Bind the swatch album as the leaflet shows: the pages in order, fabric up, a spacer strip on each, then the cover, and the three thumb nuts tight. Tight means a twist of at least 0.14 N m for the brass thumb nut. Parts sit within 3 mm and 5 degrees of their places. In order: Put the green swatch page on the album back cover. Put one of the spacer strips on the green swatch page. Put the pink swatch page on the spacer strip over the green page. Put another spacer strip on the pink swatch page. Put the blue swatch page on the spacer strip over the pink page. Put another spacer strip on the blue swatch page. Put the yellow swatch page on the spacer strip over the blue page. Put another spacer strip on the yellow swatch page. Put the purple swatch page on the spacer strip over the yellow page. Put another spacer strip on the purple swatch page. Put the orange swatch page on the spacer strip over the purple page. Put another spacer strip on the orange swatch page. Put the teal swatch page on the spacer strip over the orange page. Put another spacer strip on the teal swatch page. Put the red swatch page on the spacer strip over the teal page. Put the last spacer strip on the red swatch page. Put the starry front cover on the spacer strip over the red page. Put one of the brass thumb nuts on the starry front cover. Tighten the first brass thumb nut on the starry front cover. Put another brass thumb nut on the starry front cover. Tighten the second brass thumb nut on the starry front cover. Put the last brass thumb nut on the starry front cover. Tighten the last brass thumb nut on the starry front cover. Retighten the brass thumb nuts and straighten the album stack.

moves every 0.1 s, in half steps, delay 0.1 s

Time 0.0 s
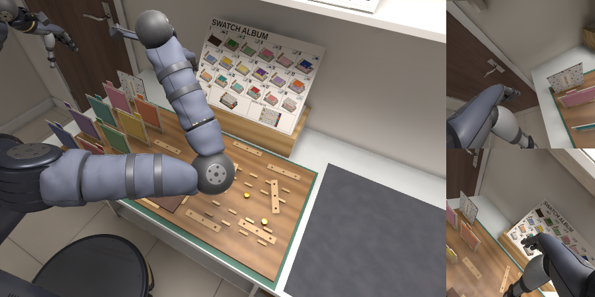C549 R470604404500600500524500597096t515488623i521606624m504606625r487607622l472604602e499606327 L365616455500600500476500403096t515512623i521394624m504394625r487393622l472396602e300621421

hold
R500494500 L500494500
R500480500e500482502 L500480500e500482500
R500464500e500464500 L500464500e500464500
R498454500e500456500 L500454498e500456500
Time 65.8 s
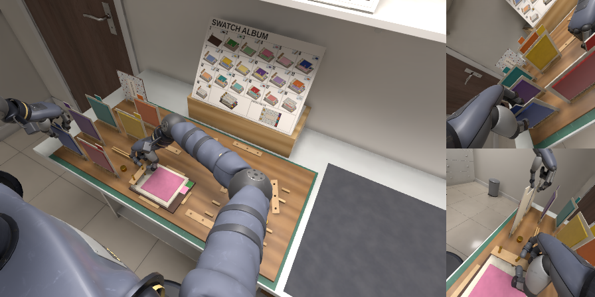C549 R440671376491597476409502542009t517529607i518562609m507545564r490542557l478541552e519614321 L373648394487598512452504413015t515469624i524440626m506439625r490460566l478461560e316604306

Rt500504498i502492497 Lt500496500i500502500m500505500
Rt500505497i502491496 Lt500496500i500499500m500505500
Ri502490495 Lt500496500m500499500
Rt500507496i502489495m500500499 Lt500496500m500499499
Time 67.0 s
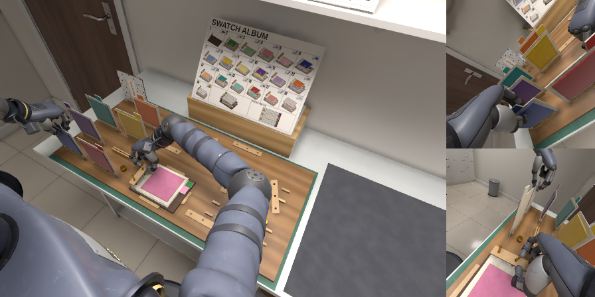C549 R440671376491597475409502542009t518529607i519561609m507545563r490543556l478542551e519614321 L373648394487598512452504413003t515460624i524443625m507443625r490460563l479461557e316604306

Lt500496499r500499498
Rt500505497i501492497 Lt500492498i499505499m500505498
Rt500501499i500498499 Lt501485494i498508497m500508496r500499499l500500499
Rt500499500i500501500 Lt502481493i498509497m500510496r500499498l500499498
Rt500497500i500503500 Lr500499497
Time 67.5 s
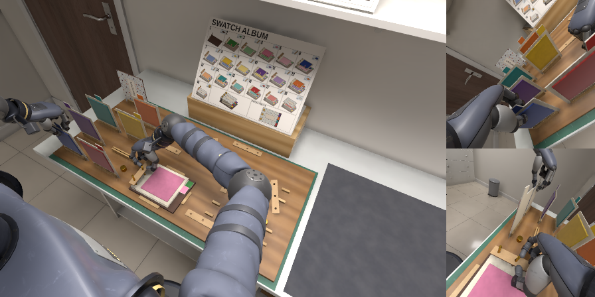C549 R440671376491597475409502542009t518529607i519561609m507545563r490543556l478542551e519614321 L373648394487598512452504413002t515460624i524443625m506443625r490459561l479460555e316604306

Rt500496501i500504500 Lt502482493m499509496l501499498
Rt499493501i499508499m500499503r500499502l500499501 Lr500499497l500499498
Rt499497499m500499506r500498504l500500503 Lm499510495
Ri498504499l500499503
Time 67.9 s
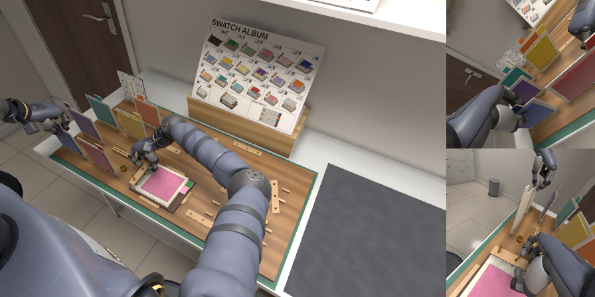C549 R440671376491597475409502542015t518525608i519566609m507544563r490543556l478542551e518614321 L373648394487598512452504413001t515459624i524444625m507444626r490458558l479459553e316604306

Rm500500506r500499508l501498506
Ri499500500m500500506r499499508
R500502498t500501500r499499508l500500503
R501502496r499500506l500500502
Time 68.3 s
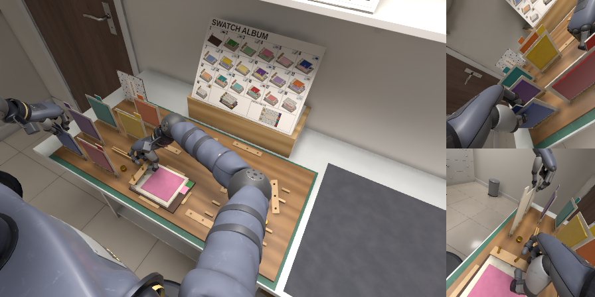C549 R440671376491597476409502542018t517524607i517570608m507543571r490540562l479539557e519613321 L373648394487598512452504413001t515459624i524444625m507444625r490457556l478458552e316604306

R501498496r500500507 L500496500
R499486496r500501506 L500480500
R501472496m500500501r500501505 L504462501501500504500
R509460495502498502500r500500501 L516444504502502512500
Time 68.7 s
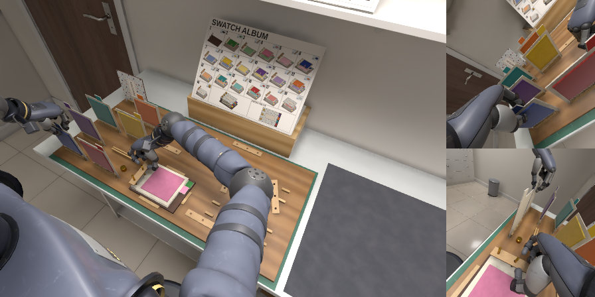C549 R440669376491597476409502542017t517524607i517570608m507543574r490540569l478539559e519613321 L373647394487598512452504413001t516460624i524444625m507444626r490457556l478458552e316604306

R525458493504492503500r500500499 L533434508501502524500e502468577
R556464489505482505500r500500498 L559422512499502536500e517446629
R585470485507472505500r500500498 L581416515498504546500
R608482480507464505500r500500498 L595418515497506550500
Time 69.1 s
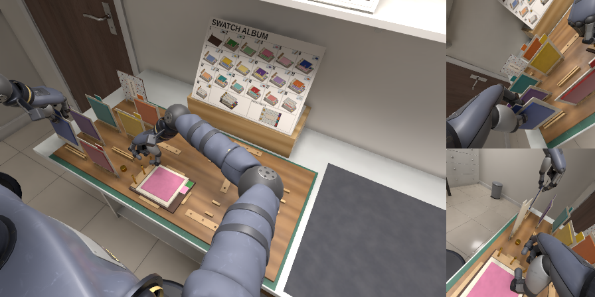C549 R446661374491597478407499536017t517525607i517570608m507543574r490540569l479539559e526610320 L379632396471595513450496413001t516460624i524444625m507444625r490457556l478458552e317597322

R618496475506458503500r500500498e552498471 L604428508497508552500
R618510475506460501500r500500498e544498474 L609440498495510550500
R616516475504464501500e540498473 L614452491494514548500
R615518473502468498500 L621466484492516547500e670402603
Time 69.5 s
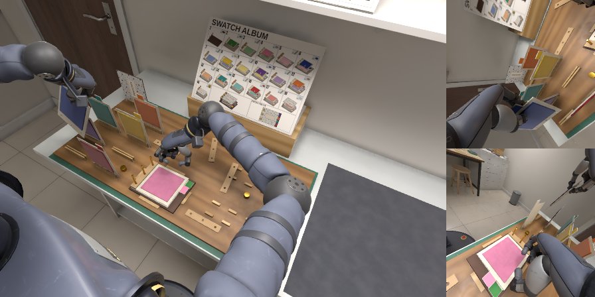C549 R470659370494598482400496509017t517525607i517570608m507543574r490540567l479539559e538610313 L399616398439578513451475417001t516460624i524444625m507444625r490457556l478458552e337573359

R615516469502472498500 L626478475488520547500e684398571
R615518467502478498500 L625490468486522543500e687400537
R615520467500482498500 L618502461485524540500e680418510
R611520466500484498500 L609518452481526538500e672454499
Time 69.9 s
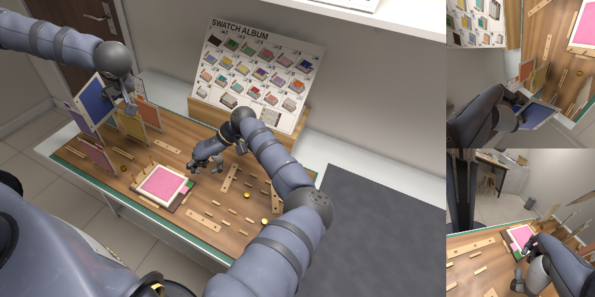C549 R495663364498599484401496488017t517525607i517570608m507543574r490540567l479539559e547609306 L425610394418555517452451427001t516460624i524444625m507444625r490457556l478458552e375551376

R611518470500486500500 L602536445479528536500e661478489
R611514472502486500500 L591554441477530535500e647508487
R609510472502488500500 L583566440475530533500e631536489
R598506475502490500500 L573574437471530532500e617552487
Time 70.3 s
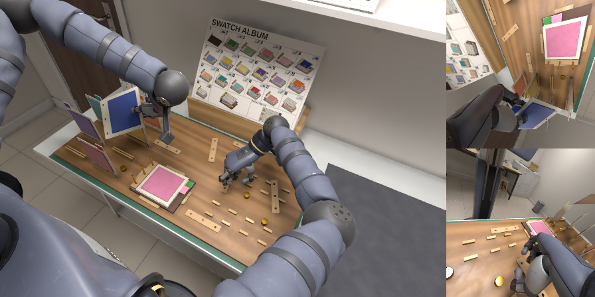C549 R520667358500599485403496477017t517525607i517570608m507543574r490540567l479539559e554609299 L447617383410533528456428446001t516460624i524444625m507444625r490457556l478458552e411546374

R579506480500492500500 L561580436472530531500
R550506487500492500500 L549584436474530531500
R527504492500494500500 L537588438474530531500e577594486
R511502495500496500500 L526590441474530531500e555620493
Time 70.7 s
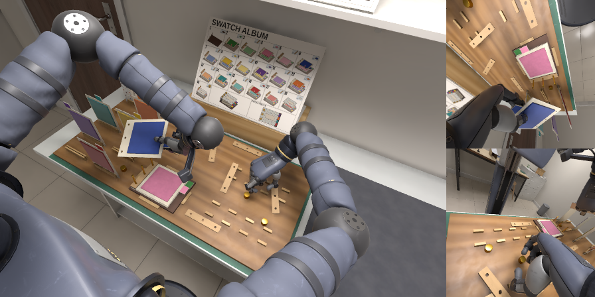C549 R537668354500599486404496471017t517525607i517570608m507543574r490540567l479539559e557608296 L461633370412518543467410471001t516460624i524444625m507444625r490457556l478458552e435560371

Re500498500 L517586446476530531500e539632493
L510578457480526530500e528620486
L504564470485520524500e516596484
R500498500 L500542484492514517500e506564489
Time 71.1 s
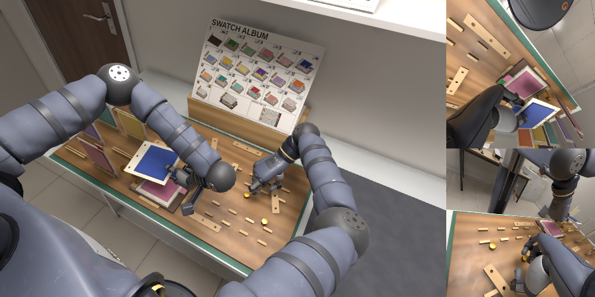C549 R539669353500599486405496469017t517525607i517570608m507543574r490540567l479539559e557608296 L466652359420508559486401494001t516460624i524444625m507444625r490457556l478458552e445586369

L499522492497508510500e503534492
L499514496497504504500e501520496
L498510498
L498508500
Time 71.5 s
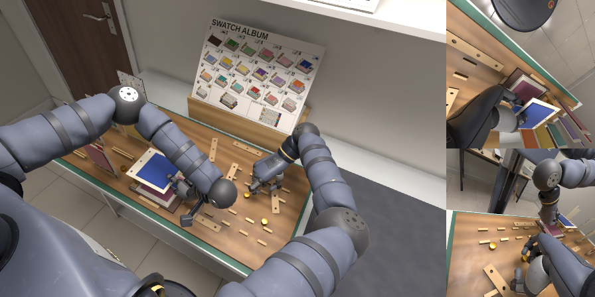C549 R539669353500599486405496469017t517525607i517570608m507543574r490540567l479539559e557608296 L466658357423504564495400500001t516460624i524444625m507444625r490457556l478458552e446596367

hold
L500502500
L500502500
hold
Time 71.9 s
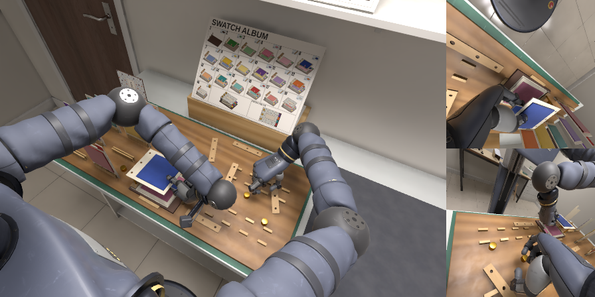C549 R539669353500599486405496469017t517525607i517570608m507543574r490540567l479539559e557607296 L466659357423504564494400500001t516460624i524444625m507444625r490457556l478458552e446597367

hold
L498506500496500503500
L498512500491500505500e494516501
L498512500494498503500e492522501
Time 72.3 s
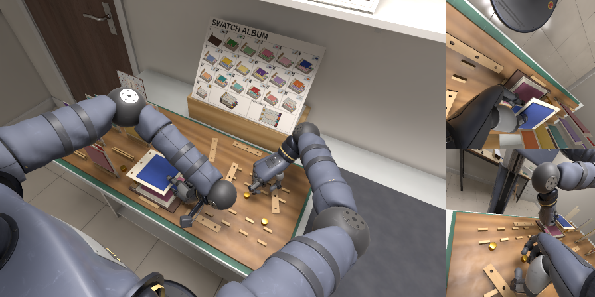C549 R539669353500599486405496469017t517525607i517570608m507543574r490540567l479539559e557607296 L466660357423505564496400502001t516460624i524444625m507444625r490457556l478458552e445598367

L500508500
L500506500
L500506498
L500506500
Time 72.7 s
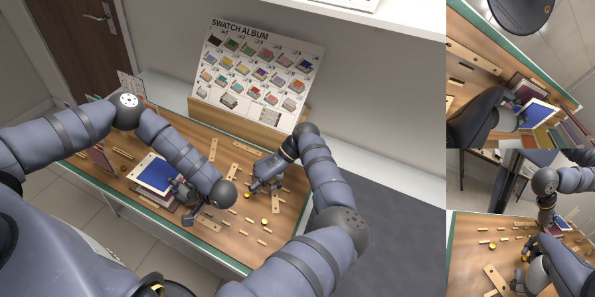C549 R539669353500599486405496469017t517525607i517570608m507543574r490540567l479539559e557607296 L466662357423505563497400504001t516460624i524444625m507444625r490457556l478458552e445600366

L500506500
L500506500
L500506500
L500504500i499507498m498510495l500500499
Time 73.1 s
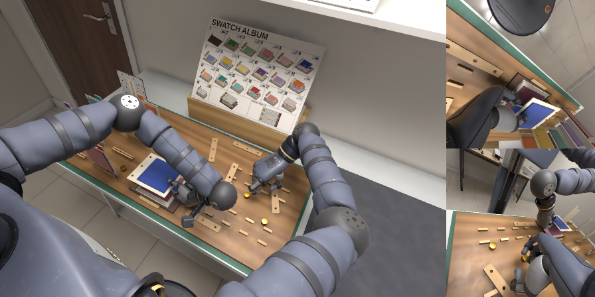C549 R539669353500599486405496469017t517525607i517570608m507543574r490540567l479539559e557607296 L466664357423505563497400504001t516460624i524444625m507444625r490457556l478458552e445601366

hold
hold
L500514500e496520497
L502524500498500498500e492532497
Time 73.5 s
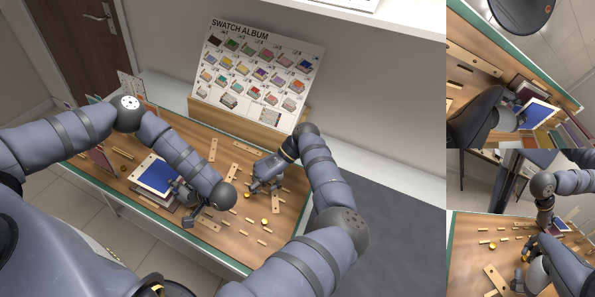C549 R539669353500599486405496469017t517525607i517570608m507543574r490540567l479539559e557607296 L466664357423505563497400504001t516459624i524443626m506444625r490457556l478458551e445602366

L500518500495500493500e481526506
L498506500494502487500e472516514
L496500499492502483500e475490521
L496498501490500483500e481474522
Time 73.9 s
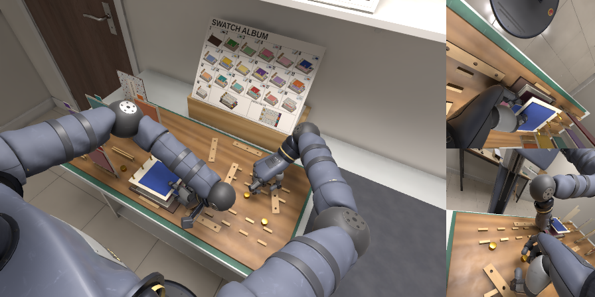C549 R539669353500599486405496469017t517525607i517570608m507543574r490540567l479539559e557607296 L466668357423511563492401507001t516459624i524443626m506444625r490457556l478458551e441607367

L496496501492500487500e485472518
L498496502495500489500e490476513
hold
hold
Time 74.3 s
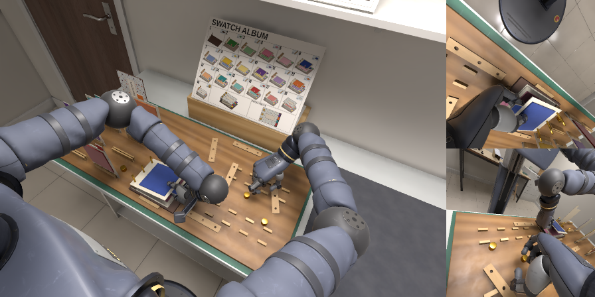C549 R539669353500599486405496469017t517525607i517570608m507543574r490540567l479539559e557607296 L465668357426523563481403512001t516459624i524443626m506444625r490457556l478458551e438602371

hold
Rt499492500i499508499 L500498500t501491497i499504499m500505498
Rt498491501i499508500 L500496498t499500500i500501500m500501500
Ri499507500 L503494496498500500500t500502500i500499500m500499500e506490499
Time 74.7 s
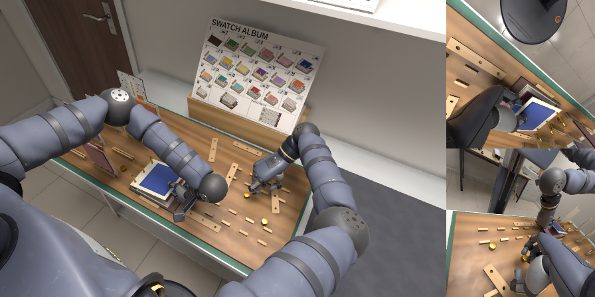C549 R539669353500599486405496469020t517523607i517572608m507543574r490540567l479539559e557607296 L465668357426523563480403512001t516460624i524443626m506444625r490457556l478458551e438601371

L509494495t500502500i500497500m500497500e513486496
Rt500499500 L520494489t500503499i500496499m500496499e522490489
L533496480t500508500i500493500m500492500r500501502l500501501e527512479
L554494471t500511500i500492500m500491500r500501504l501503503e531542466
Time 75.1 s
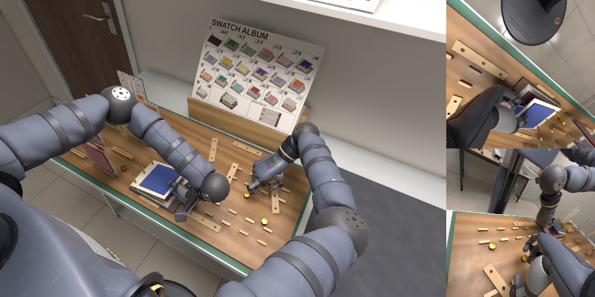C549 R539669353500599486405496469030t516516608i516578608m507543574r490540567l479539559e557608296 L468666355426524562480403513009t515463624i524439626m506440625r490457556l478458551e442600369

L566492462m500493500l500501504e539556453
L557482465m500498500r500501506l501501503e538530459
L542472475502500500500l500499504e534494472
L520466489503498496500i499500499r500501505l501501504e519474492
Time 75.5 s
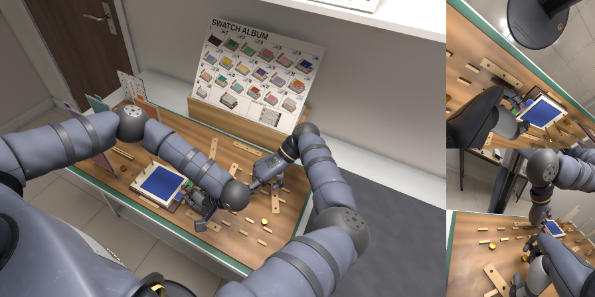C549 R539669353500599486405496469030t516516608i516579608m507543574r490540567l479539559e557607296 L480664349425524562480403514026t515473624i524432626m506432625r490459561l478460555e448607362

L500464502503494492500r500500502l501501504e496470514
L480462530504482482500r500500502e466468540
L465460552508474473500l500500501e437464560
L452454572511468465500e420434570
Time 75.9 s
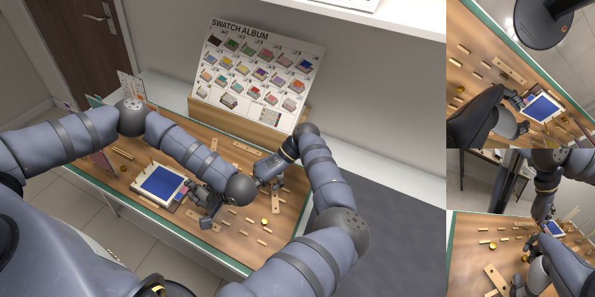C549 R539669353500599486405496469030t516516608i516579608m507543574r490540567l479539559e557608296 L481657350423527558473404509026t515473624i523433625m506433626r490459565l479461559e447601365

R496500499 L447446582513466463500e408404568
R485500494502494500500e502502498 L449444582513466463500e404390556
R467502488504484501500 L451448576511466461500e402396539
R434506477504472501500 L454450573511464461500e395424530
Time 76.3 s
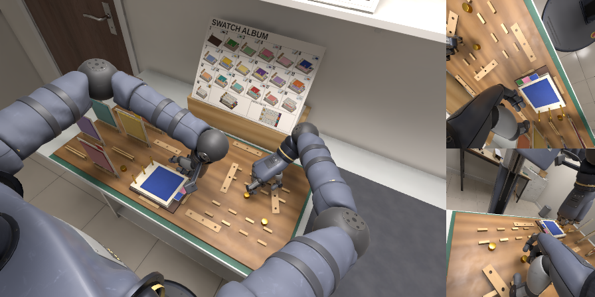C549 R537669353500599486406496467030t516516608i516579608m507543574r490540567l479539559e558608295 L470647366421544542448415491026t515473624i523433625m506433626r490459566l479461559e428583378

R403510471506460501500 L456452573511464461500e390456524
R387510469508454501500 L456454571511466461500
R383510468508452501500 L458458569511466463500
R383514466508452501500 L459464565511466463500
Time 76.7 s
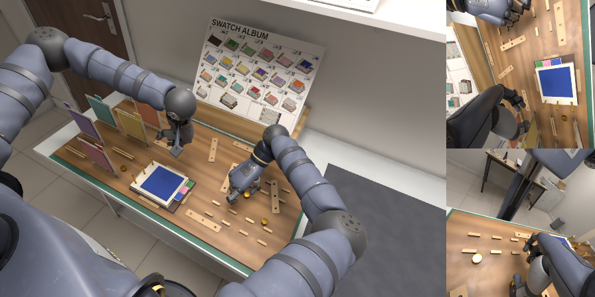C549 R519671347503600491418497443030t516516608i516579608m507543574r490540567l479539559e556610295 L460637381428564527431435468026t515473624i523433625m506433626r490459566l479461559e404571383

R386516465508454503500 L458470559511466461500
R400518466505460505500e466516528 L454474554511466461500
R419520471505468507500 L452480554511466463500
R446518479503478506500 L447486551511466463500
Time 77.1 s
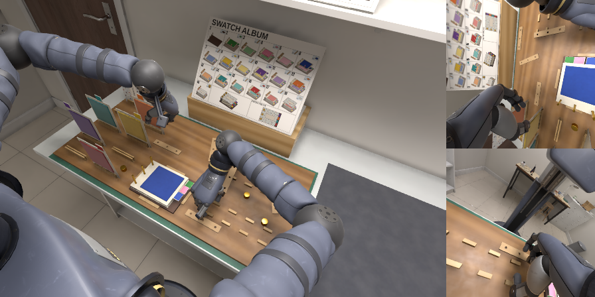C549 R495674340503600498442500419030t516516608i516579608m507543574r490540567l479539559e549614301 L452631393444581516427460445026t515473624i523433625m506433626r490459566l479461559e382571383

R470514486501486504500 L441492549511466463500
R489510494 L433500548511466461500
R496508499500498502500 L425510546509466463500
L422518540506470467500
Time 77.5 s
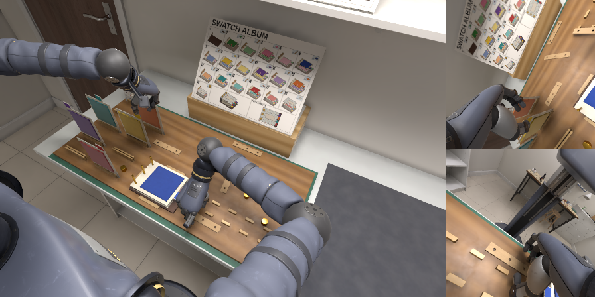C549 R487677337500600500452500412030t516516608i516579608m507543574r490540567l479539559e546617303 L440629404466593511436486425026t515473624i523432625m506433626r490459566l479461559e360575376

R500502500500500500500 L429520533506474473500
L453516522505482480500
L476512513504490488500
L491506505
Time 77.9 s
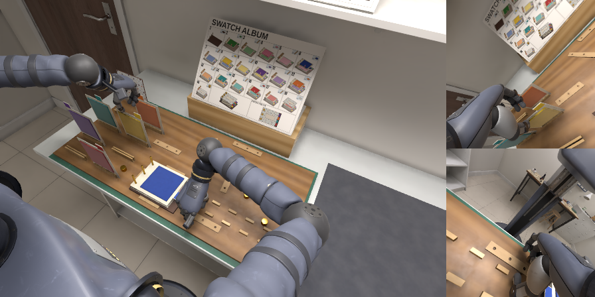C549 R487678337500600500452500412030t516516608i516579608m507543574r490540567l479539559e546617303 L426633411484598511450501413026t515473624i523432625m506433626r490459566l479461559e343581365

L498502502500498498500
hold
R500498500
hold
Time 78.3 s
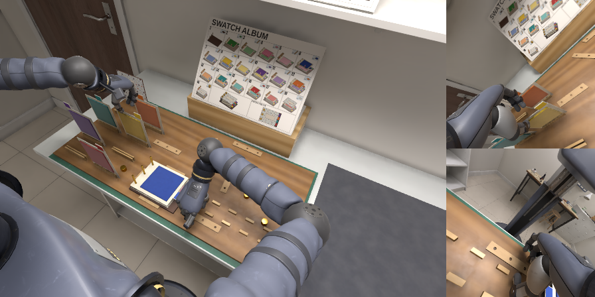C549 R487678337500600500452500412030t516516608i516579608m507543574r490540567l479539559e546617303 L425634412486598511452503412026t515473624i523432625m506433626r490459566l479461559e341582364

hold
R498512498t501504499i501495500
R496524497
R496524497i501495500
